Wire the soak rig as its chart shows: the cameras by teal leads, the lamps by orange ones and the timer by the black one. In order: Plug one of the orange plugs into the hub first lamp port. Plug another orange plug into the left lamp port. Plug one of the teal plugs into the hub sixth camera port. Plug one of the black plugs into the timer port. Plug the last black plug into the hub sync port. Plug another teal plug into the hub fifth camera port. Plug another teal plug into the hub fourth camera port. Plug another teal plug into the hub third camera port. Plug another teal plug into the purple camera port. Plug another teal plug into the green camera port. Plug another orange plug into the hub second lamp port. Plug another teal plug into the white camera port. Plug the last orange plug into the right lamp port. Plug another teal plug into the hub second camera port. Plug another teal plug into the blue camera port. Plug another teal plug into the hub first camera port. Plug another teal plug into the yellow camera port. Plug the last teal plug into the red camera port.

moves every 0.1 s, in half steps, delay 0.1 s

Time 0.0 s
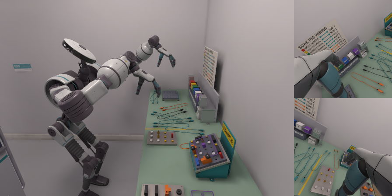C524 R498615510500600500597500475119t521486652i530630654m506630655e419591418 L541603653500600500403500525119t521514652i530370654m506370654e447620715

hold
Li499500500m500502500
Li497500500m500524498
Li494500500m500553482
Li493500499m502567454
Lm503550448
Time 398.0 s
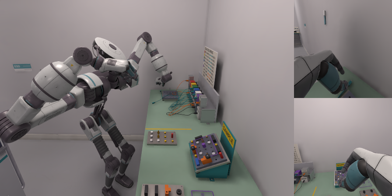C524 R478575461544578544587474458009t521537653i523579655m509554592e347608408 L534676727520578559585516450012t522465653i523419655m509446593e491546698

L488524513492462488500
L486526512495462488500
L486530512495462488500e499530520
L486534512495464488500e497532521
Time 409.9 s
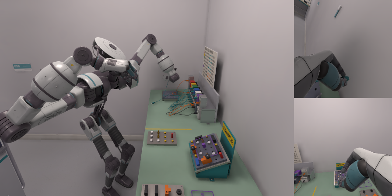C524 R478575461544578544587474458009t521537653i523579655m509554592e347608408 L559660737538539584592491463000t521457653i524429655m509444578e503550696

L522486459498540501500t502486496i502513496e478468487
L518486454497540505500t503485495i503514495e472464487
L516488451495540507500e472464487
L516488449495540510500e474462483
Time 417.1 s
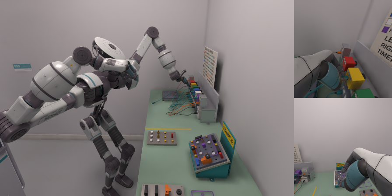C524 R478574461544578544587474458009t521537653i523579655m509554592e346608408 L604663679569573502502501400000t521455653i524428655m509444579e509534679

hold
hold
L506504498t505482494i504521492
L503502497t502492498i501510497
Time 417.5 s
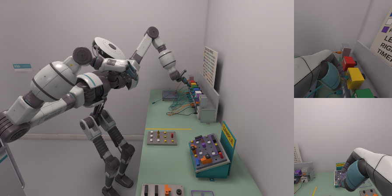C524 R478574461544578544587474458009t521537653i523579655m509554592e346608408 L604663679569572502502501400000t521455653i524428655m509444579e509535679

Lt499500500i499500500
Lt499500500i499499500
L503502497t500501500
Li500500499
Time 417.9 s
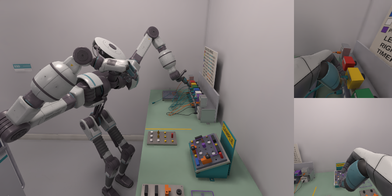C524 R478574461544578544587474458009t521537653i523579655m509554592e346608408 L604663678569572502501501400001t521456653i524426656m509444579e509534678

Lt500502500i500500499
Lt500506500i499495499m500500502
Lt500507500i499494499m500499505
Lt500505500m500501508
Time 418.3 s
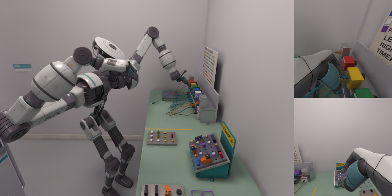C524 R478574461544578544587474458009t521537653i523579655m509554592e346608408 L604663678569573501501501400005t521460653i523423655m509444580e509534679

Lt501501500i500498500m500501505
Li500501500m500501508
hold
Lm500501505
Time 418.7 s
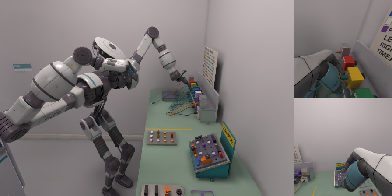C524 R478575461544578544587474458009t521537653i523579655m509554592e346608408 L604663678569573501501501400009t521463653i523420655m509445589e509534679

Lm500500502
Lm500500502
hold
L500500503
Le497504505
L500500500
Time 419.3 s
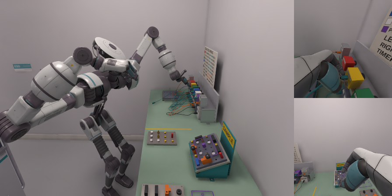C524 R478575461544578544587474458009t521537653i523579655m509554592e346608408 L604663679569573501501501400009t522462653i523421655m509446593e508534679

hold
R500498500501496502500 L494496500t500503500i500498500
R503496500504490505500 L483488502
R506494500509482508500 L467476502
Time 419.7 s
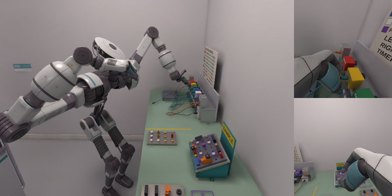C524 R478574461543578545588475459009t521537653i523579655m509554592e347608408 L603663679569573501501501400010t521464653i523420655m509446593e508535679

R507492499512476514500 L452464503
R507490499515472517500 L447466504503506500500e447464494
R508490501513470518500 L456480507510516499500e453478504
R511490504512470519500 L464496510517526498500e465492512
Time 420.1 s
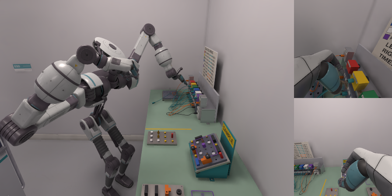C524 R479573461527577558595487473009t521537653i523579655m509554592e356609405 L594656679569572501499502400012t521465653i523419655m509445593e500528677

R514488507512470519500 L468502512520532496500e469498516
R514488507515472517500 L468500512522532494500e469504522
R511488504519474513500 L470500511522532491500
R505490503524482503500 L471498509520532490500
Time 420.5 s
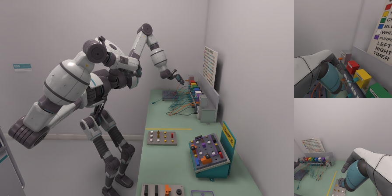C524 R480570463508574567600499490009t521537653i523579655m509554592e371611401 L588656681570571497480515403012t521465653i523419655m509445593e493527680

R503492503526494490500 L475500511522532489500
R497496503528504481500 L477502513521532487500
R495500504527508476500 L478504511521532487500e484524533
R497502503524510479500 L479504513519532486500
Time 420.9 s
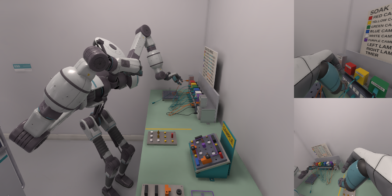C524 R481568464507559580600494496009t521537653i523579655m509554592e371616401 L583656683574567490459534415012t521465653i523419655m509445593e489529685

R497502503520508483500 L484504512520532483500
R500504500514504488500 L485508510520532483500
L488508511517532483500
L488510511515532484500
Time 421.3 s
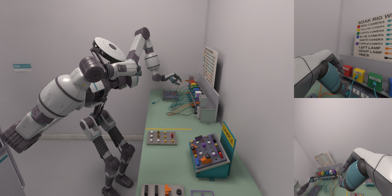C524 R481568465516548586598484490009t521537653i523579655m509554592e358619404 L579657685578561483446550432012t521465653i523419655m509445593e487534690

L486510512514534482500
L485510510511536482500
L484510509510536484500e507536526
L484512509508536485500e510536523
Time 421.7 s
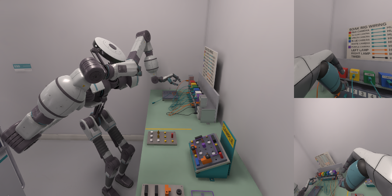C524 R481568465516548586598484490009t521537653i523579655m509554592e358619404 L576658686578554469438562452012t521465653i523419655m509445593e489540695

L483514507505538485500
L480516504502540490500
L479516503500540494500
L474516501499540498500
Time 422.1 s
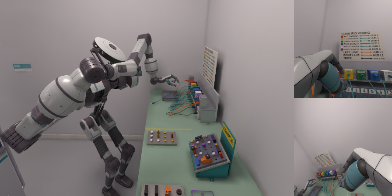C524 R481568465516548586598484490009t521537653i523579655m509554592e358619404 L572661686572549451434569471012t521465653i523419655m509445593e491547699

R500500500 L472516498498540501500
L470516497498540507500
L469516495498538510500
L468518491498538515500
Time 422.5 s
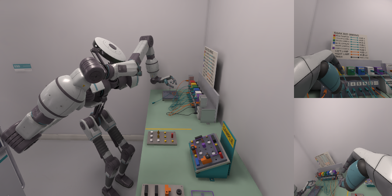C524 R481568465516548586598484490009t521537653i523579655m509554592e358619404 L565664685555550433427567490012t521465653i523419655m509445593e496552700

L467518489499538517500
L467518489502536520500
L465518488503534521500
L466518485504534520500
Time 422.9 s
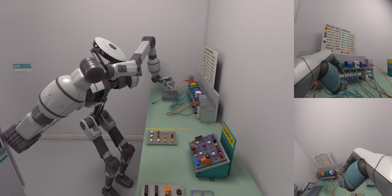C524 R481568465516548586598484490009t521537653i523579655m509554592e358619404 L557668682530555422419558510012t521465653i523419655m509445593e501553698

L464518484506534522500
L464520484507534523500
L464520484510534523500
L464522484511532522500
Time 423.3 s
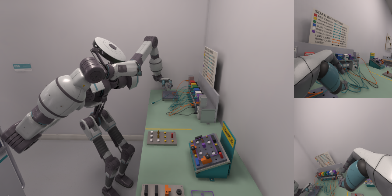C524 R481568465516548586598484490009t521537653i523579655m509554592e358619404 L548672679502560420416544531012t521465653i523419655m509445593e507553695

L463522482513532523500
L463524479513532523500
L463526479514532522500
L463528479516532521500
